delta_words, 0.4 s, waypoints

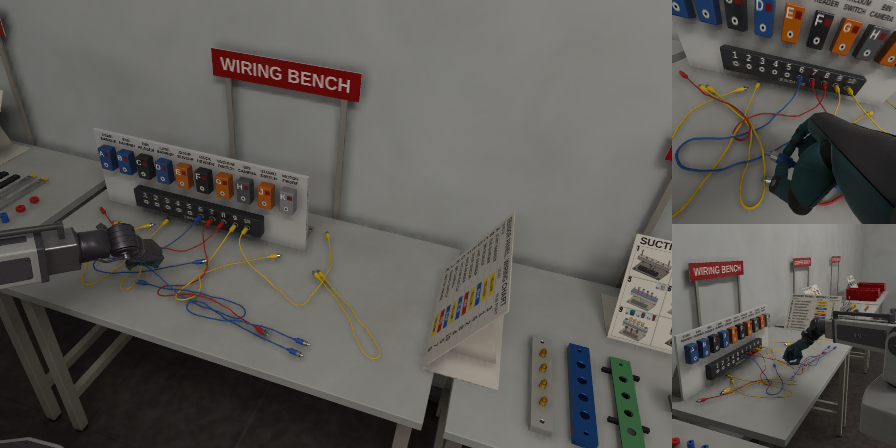R -507 977 1114, -40 91 14, 54 11 83, 0, tips 18 35 104, 19 58 104, 7 33 74, -8 29 67, -17 31 59. Base. Camera 1047, 4 58 81, 100 -6 0

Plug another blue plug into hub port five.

R right 21 up 6 away 72 tipnear 5 cw 29 open 1t501509495i502490494m500500497r500500496l501500498 B500500500
